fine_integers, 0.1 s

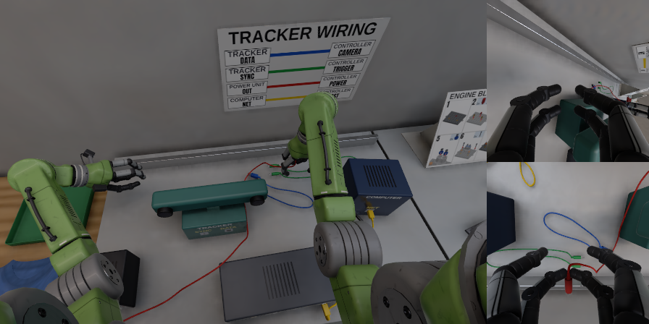R 516 -227 1024, 3 1 -100, -5 100 0, 59, tips 18 -38 147, 18 38 147, -18 9 143, -18 -8 143. L 542 289 1014, 36 -63 -69, 16 -69 71, 20, tips 18 18 146, 18 -18 147, -18 -18 146, -18 18 147. Base. Head -6 55. Camera 110 -8 1663, 57 -6 -82, -11 -99 0
51612,-22652,102406,-855,31119,74,5935,1835,-3781,14677,1842,3753,14693,-1842,874,14315,-1842,-803,14303,54153,28944,101438,23337,3726,3608,2001,1841,1805,14643,1842,-1796,14702,-1842,-1782,14635,-1842,1814,14678,0,0,0,-1058,9583

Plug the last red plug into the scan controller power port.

51535,-22601,102489,-856,31114,51,5996,1835,-3815,14699,1842,3776,14696,-1842,-644,13563,-1842,826,13471,54071,28999,101470,23339,3722,3595,1978,1842,1793,14639,1842,-1723,14706,-1842,-1793,14605,-1842,1803,14682,-5364,1245,18,-1063,9568
